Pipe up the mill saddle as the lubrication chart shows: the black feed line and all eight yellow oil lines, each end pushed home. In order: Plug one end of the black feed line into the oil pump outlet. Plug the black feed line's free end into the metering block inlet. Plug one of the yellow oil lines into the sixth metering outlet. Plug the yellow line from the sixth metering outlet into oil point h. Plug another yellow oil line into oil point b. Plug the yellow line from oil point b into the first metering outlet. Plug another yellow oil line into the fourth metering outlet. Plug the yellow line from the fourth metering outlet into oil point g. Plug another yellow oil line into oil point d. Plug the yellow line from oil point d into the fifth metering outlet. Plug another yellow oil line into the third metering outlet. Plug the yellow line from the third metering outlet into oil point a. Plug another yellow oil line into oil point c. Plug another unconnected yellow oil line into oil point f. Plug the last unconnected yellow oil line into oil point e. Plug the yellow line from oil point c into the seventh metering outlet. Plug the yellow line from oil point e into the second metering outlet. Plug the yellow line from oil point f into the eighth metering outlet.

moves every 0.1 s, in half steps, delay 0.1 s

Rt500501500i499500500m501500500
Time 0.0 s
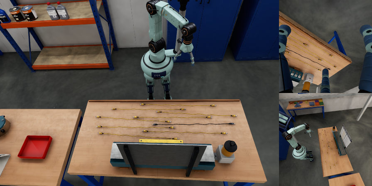C551 R559748523500600500600500507142t500418647i571541647m429541647e507675592

R492502494500504500500t500503501i496498502m504498502
R478506487500512500500t500511504i486492505m514492505
R463512474500522500500t500504500i497498500m503498500
R452518462500530500500t500502499i499500498m501500498
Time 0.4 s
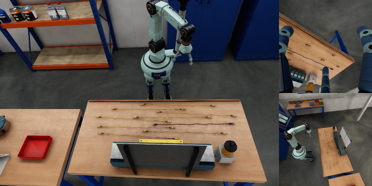C551 R556749521500600500600500501131t500425649i563537650m437537650e507675592

R444522456500534500500t500502498i504502498m496502498
R442524456500536500500t500509501i489493502m511493502
R442524456499536502500t500503499i497498499m503498499
R442524456499536502500t500503499i494497498m506497498
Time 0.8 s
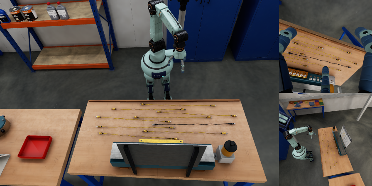C551 R544754511501600501597499475122t500430648i560534649m440534649e509676590

R440526454498536500500t500507499i496498498m504498498
R440526454498534500500t500509500i493496499m507496499
R442524456500534502500t500508500i492495500m508495500
R444524456500536502500t500507500i496498500m504498500
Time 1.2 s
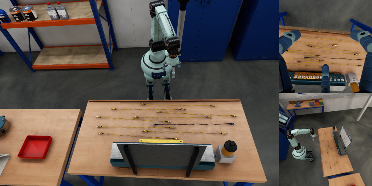C551 R531760502501600500587499450107t500438647i553531647m447531647e511676585

R444524456499536502500t500506500i496498500m504498500
R441526458499536502500t500506500i495497500m505497500
R440524456498534500500t500507500i490494500m510494500
R442522454498534500500t500507500i491495500m509495500
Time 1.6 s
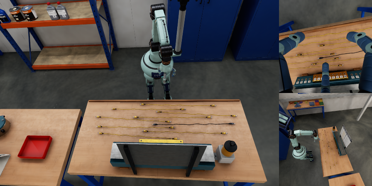C551 R518765492500600500570500428093t500446647i547527647m453527647e511678576

R444520454499536502500t500507500i491495500m509495500
R444520456500536502500t500506500i495497500m505497500
R442520454500536500500t500511500i496497500m504497500
R440520454498536500500t500506500i495497500m505497500
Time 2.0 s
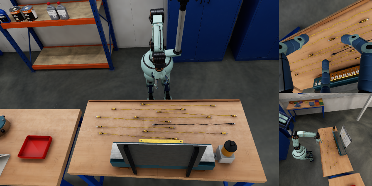C551 R505770482500600501548500412073t500455647i538522647m462522647e509681566

R440520456499534502500t500506499i495497499m505497499
R443522458499534502500t500510497i485492496m515492496
R442524454498536500500t500506500i495497500m505497500
R443522452498536500500t500503500i498499500m502499500
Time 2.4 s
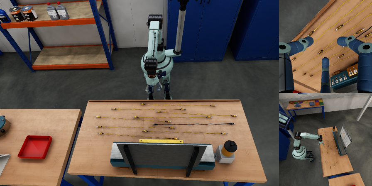C551 R492774472500600500523500403050t500466645i528516645m472516645e505686556

R448522455500532500500t500509498i490494497m510494497
R454520461500526500500t500505501i496498501m504498501
R462514470499522502500t500502500i497498500m503498500
R473510480499516502500t500509497i489494496m511494496
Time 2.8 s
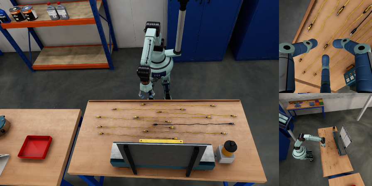C551 R481779463501600501500501400037t500472646i523513645m477513645e500693545

R485506489498508500500t500504501i498498501m502499501
Rt500501502i499500502m501500502
Rt500498502i504502503m496502503
Rt500510496i486492494m513492494
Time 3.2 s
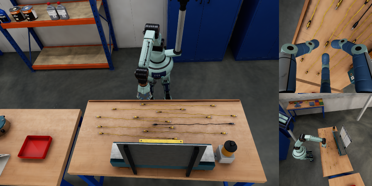C551 R478780461500600500494500400031t500476647i520511646m480512646e498695542

Rt500502499i498499499m501499499
Rt500507497i492495496m508495496
R503504497498498499500t500496502i507504503m493504503
R508510492493498496500t500496502
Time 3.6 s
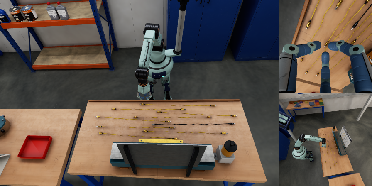C551 R479780461500600500494500400016t500482644i513507643m487508643e499695543

R515516486490496492500i507504503
R523522482485494489500
R526526478479494489500
R527528475474496487500
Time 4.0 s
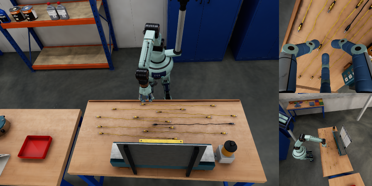C551 R483784457507599491498491400029t500477646i520511646m480511646e499695543

R526530471470498486500
R520532471467502489500
R510530473464506494500
R497528478463510498500
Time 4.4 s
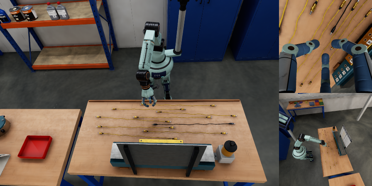C551 R488791450514594468496469405030t500477646i520511646m480511646e499694545

R480524486464516504500
R463520492464524513500
R447512500468532520500
R429502514471538527500
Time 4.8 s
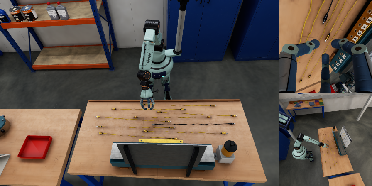C551 R482795446503582443486444418030t500477646i520511646m480511646e499691548

R417492532477544534500
R406488555484550539500
R403490578493556541500
R418490589498564533500
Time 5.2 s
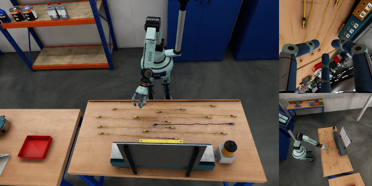C551 R462793455463569438477429434030t500477646i520511646m480511646e501688552

R455488572485580516500
R507490529462592495500
R551496490446592480500
R578504473441580475500
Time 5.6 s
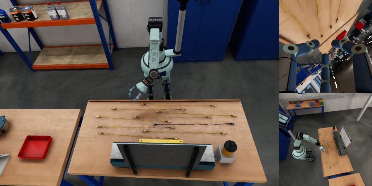C551 R456790467429558461450419470030t500477646i520511646m480512646e505689551

R589510475441572475500
R593514484446568478500
R595516494452562480500
R593518501457556483500
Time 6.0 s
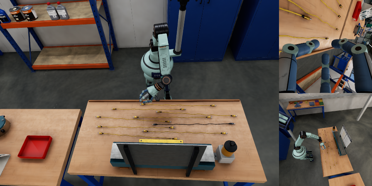C551 R475793463422559477437431535030t500477646i520511646m480512646e514696542

R588516508463550484500
R583516511468544487500
R571514512475536491500
R560512513480530492500
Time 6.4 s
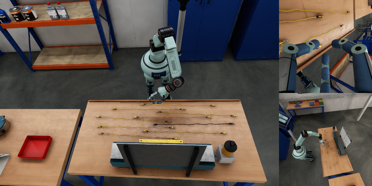C551 R494796465422562488451451572030t500477646i520511646m480512646e523701537

R548508511486524493500
R535506510491518496500
R520504506493512497500
R509502502498504499500
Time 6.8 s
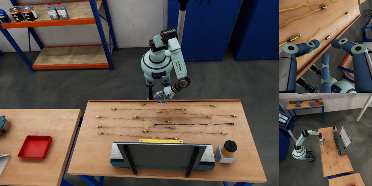C551 R503798468423564495462461584030t500477646i520511646m480512646e528703535

hold
hold
hold
B506501498
B518502493
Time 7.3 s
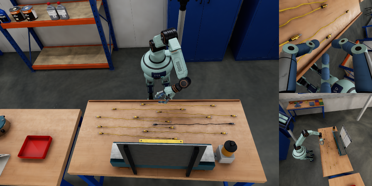C551 R504798468424564495462462584030t500477646i520511646m480512646e528704535

B533504487
B546506483
B554507480
B557506478
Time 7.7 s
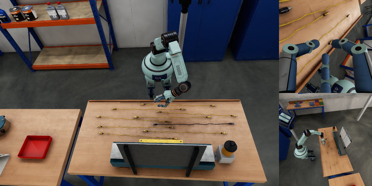C551 R502798456424564498465462586030t500477646i520511646m480512646e529704522

B556506478
B552506480
B543505484
B530504488
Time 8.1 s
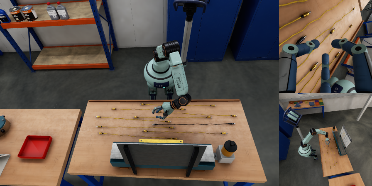C551 R497798432424564503471462588030t500477646i520511646m480512646e528704497

B515502494
hold
hold
hold
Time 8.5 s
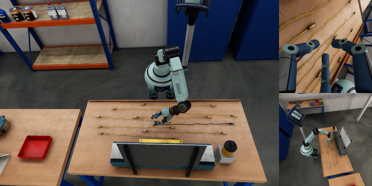C551 R495798424424564505473461588030t500477646i520511646m480512646e528704488

hold
hold
hold
hold
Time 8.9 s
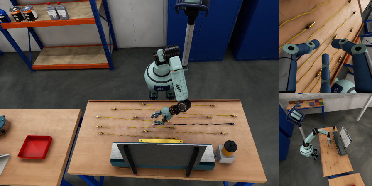C551 R495798425424564504473462588030t500477646i520511646m480512646e528704488

R499512504
R501526508
R502542510501500502500t500504499i495497498m505497498
R500552511499498504500t500499500i500500501m499500500
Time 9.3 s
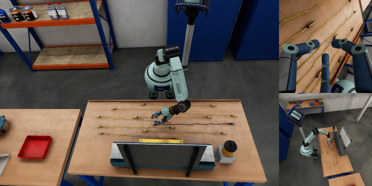C551 R495801426424564504473462588030t500477646i520511646m480512646e528704488

R500556511t500504499i494497498m505497498
R502558510t500499501i501501501m498501501
R502550512501500502500t500504499i495497498m505498499
R502544512t500499500i501501500m498501501
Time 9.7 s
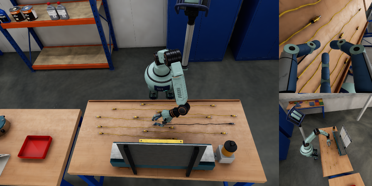C551 R495813428422563504473461588023t500479646i516510646m483510645e529710483

R501534508t500499500i502501501m499501501
R499522504t500498501
R499512503
hold
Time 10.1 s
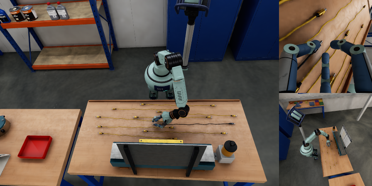C551 R495820430422562504473461588026t500479646i518510646m482510646e530714480

hold
hold
R499504498
R497512499
R497518499
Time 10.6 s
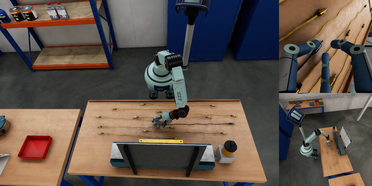C551 R495821430422562504473461588026t500478647i518511647m482511646e530714480

R500520500
R500518500
R499514498
R499512498
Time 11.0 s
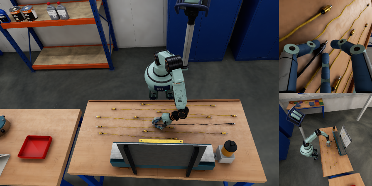C551 R495825429422562504473461588026t500479646i518511647m482511646e531717478

R498512501500502500500
hold
Rt500496502m498498501
Rt500495502
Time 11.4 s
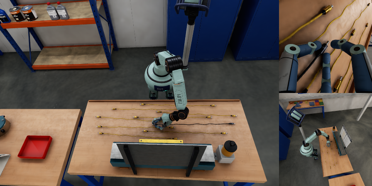C551 R495826429422562504474461588024t500482645i518511647m483513646e531718477

Rm497497501
Rt500500502i496497500m502495500
Rt500501502m503495500
Rt500502501i495497500m503495500
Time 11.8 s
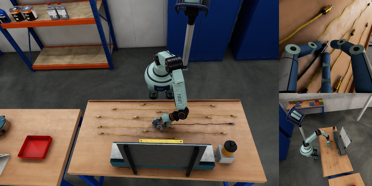C551 R495826429422562504474461588021t500483645i517509647m485511647e531718477

R498508501t500502501i495498500m503496500
Rt500502501i495498500m503496500
Rt500497501i495497500m499498500
Ri495497500
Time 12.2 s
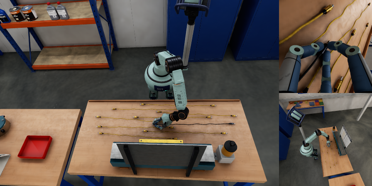C551 R495826429422562504474461588011t500488646i511507647m488510647e531718477

Ri495497499
Ri495497500
Ri495497500
Rt500498501i498499498m500497499
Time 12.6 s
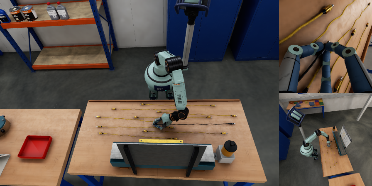C551 R495826429422562504474461588008t500487645i507504647m488509647e531718477

R498502501t500497501i502501498m499498499
R499498503t500495501i507504499m496500500
R499496503t500493501i511506500m494501500
R501496502501498502500t500494501i510506501m494502501
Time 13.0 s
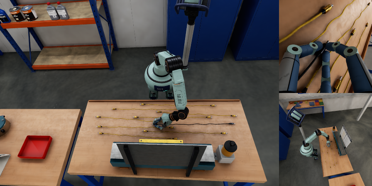C551 R495826429422562505474461588013t500484645i510506646m487509646e531718477

R504500501502496510500t500495501m494502501
R511502500500494517500m495502501
R511504500498496513500
hold
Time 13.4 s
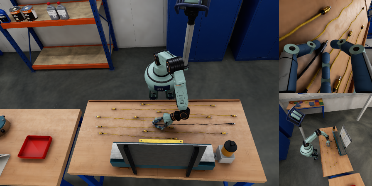C551 R496825430417556502474458587025t500479646i518510647m483511646e533719477

R501502502501500502500t500499501m495499501
hold
Rt500502501i498499500m499498501
R500504500t500505498i492495496m505495497
